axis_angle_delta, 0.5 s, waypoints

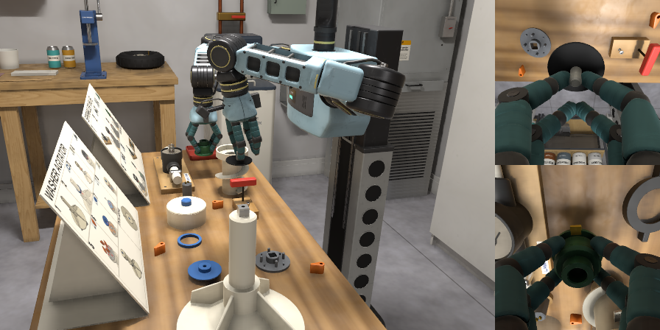R 394 -97 101, 0 0 -100, -100 0 0, 24, tips 19 -20 130, 19 20 130, -19 22 131, -19 -21 131. L 372 319 230, -21 0 -98, 0 -100 0, 7, tips 19 10 130, 19 -14 131, -19 -7 130, -19 4 130. Base. Camera 636 1230 568, -26 -89 -37, -96 27 2

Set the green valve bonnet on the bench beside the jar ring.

right position: -1.7 0.5 -6.2; rotation: 0.53 0.83 0.19 0.3; gripper: 0.9; thumb: -0.2 1.5 -0.6; index: 0.2 -2.6 -1.2; middle: 0.2 -2.9 -1.3; ring: 0.2 2.8 -1.3
left position: 0.0 0.0 0.0; gripper: 0.0; thumb: 0.0 -0.5 -0.2; index: 0.0 1.0 -0.4; middle: 0.0 0.9 -0.4; ring: 0.0 -0.8 -0.4
base: 0.0 0.0 0.0
